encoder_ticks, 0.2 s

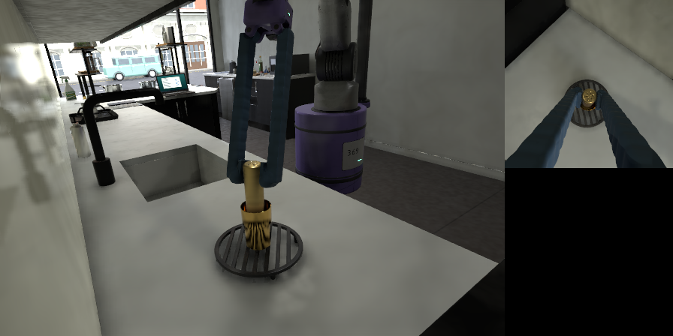R joints 58 26 106 0 27 1, 450 -665 174, 19 -30 -93, -85 -53 0, 34. Torso joints 205. Camera 887 -930 383, -80 48 -36, 54 84 -7
2704,2346,3255,2044,2355,2056,34,205

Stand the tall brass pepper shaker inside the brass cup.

2704,2346,3256,2044,2354,2055,74,205
